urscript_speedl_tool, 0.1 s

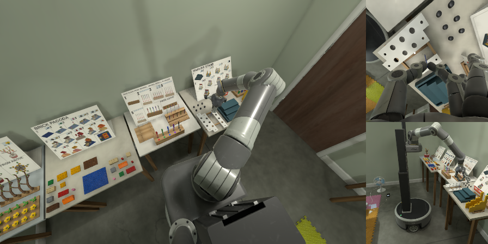R 253 938 715, -5 99 9, 18 -8 98, 0, tips 0 -11 176, 30 104 173, 0 10 178, -30 100 174. Base. Head -20 58. Camera 1833, 0 85 53, 100 0 0

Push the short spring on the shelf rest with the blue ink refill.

speedl(in_tool([-0.013, -0.010, -0.002, 0.00, 0.00, 0.00]), a=5)
rq_move(255)
set_thumb([0.000, 0.000, 0.000])
set_index([0.000, 0.000, 0.000])
set_middle([0.000, 0.000, 0.000])
set_ring([0.000, 0.000, 0.000])
set_base([0.000, 0.000, 0.00])
set_head([0.00, 0.00])
